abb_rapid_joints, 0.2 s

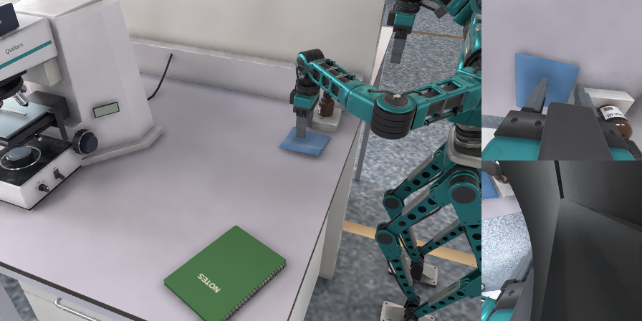R joints 117 5 -79 103 -61 96 -78, 278 55 209, 0 0 -100, 0 -100 0, 94. L joints 85 53 -83 94 87 -93 40, 483 278 29, 0 0 -100, -3 -100 0, 54. Torso joints 170. Camera 241 1327 716, 31 -73 -60, -92 -39 -1
T_ROB_R: MoveAbsJ [116.8,5.3,-79.4,102.9,-60.9,95.7,-78.4], vmax, fine, tool0;
T_ROB_R: g_MoveTo 94.0;
T_ROB_L: MoveAbsJ [85.2,52.9,-83.5,94.3,87.3,-92.9,39.6], vmax, fine, tool0;
T_ROB_L: g_MoveTo 54.0;
Set_torso [170.0];

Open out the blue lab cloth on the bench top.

T_ROB_L: MoveAbsJ [84.1,52.9,-83.8,94.5,86.6,-91.9,39.7], vmax, fine, tool0;
